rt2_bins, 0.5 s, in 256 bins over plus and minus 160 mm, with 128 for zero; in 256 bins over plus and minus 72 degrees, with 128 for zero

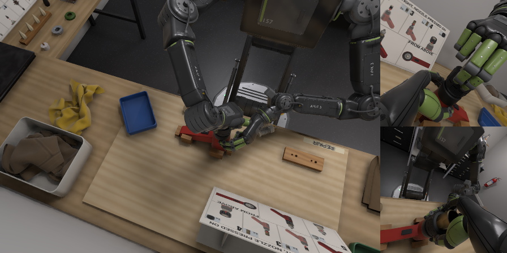R 494 -70 208, 0 0 -100, -84 54 0, 50, tips 15 13 124, 24 78 125, 7 77 125, -10 40 66, -21 39 59. L 491 -68 129, 25 -90 -34, -96 -27 0, 52, tips 16 -15 124, 24 -82 125, 6 -84 125, -10 -43 56, -22 -42 51. Camera 857 -14 962, -38 -19 -91, -36 93 -4

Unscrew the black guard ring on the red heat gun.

0 127 129 127 128 128 180 168 129 143 122 127 120 126 127 120 125 128 128 125 128 127 125 128 128 128 128 128 128 155 128 128 128 128 128 128 128 128 128 128 128 128 128 128 128
